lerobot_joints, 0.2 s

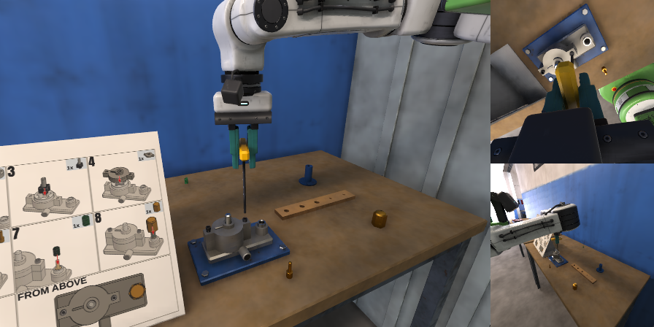R joints 22 103 -89 116 102 -85 110, 757 237 203, 0 0 -100, -27 -96 0, 20. Torso joints 402. Base. Camera 356 364 364, 88 -29 -37, -31 -95 -2
{"j1.pos": 21.6, "j2.pos": 102.8, "j3.pos": -88.8, "j4.pos": 116.1, "j5.pos": 102.2, "j6.pos": -85.5, "j7.pos": 109.9, "grip.pos": 21, "t1.pos": 402.1, "forward.pos": 0.0, "left.pos": 0.0, "turn_left.pos": 0.0}

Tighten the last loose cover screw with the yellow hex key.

{"j1.pos": 21.4, "j2.pos": 102.1, "j3.pos": -87.7, "j4.pos": 115.9, "j5.pos": 102.0, "j6.pos": -86.8, "j7.pos": 100.6, "grip.pos": 0, "t1.pos": 402.1, "forward.pos": 0.0, "left.pos": 0.0, "turn_left.pos": 0.0}
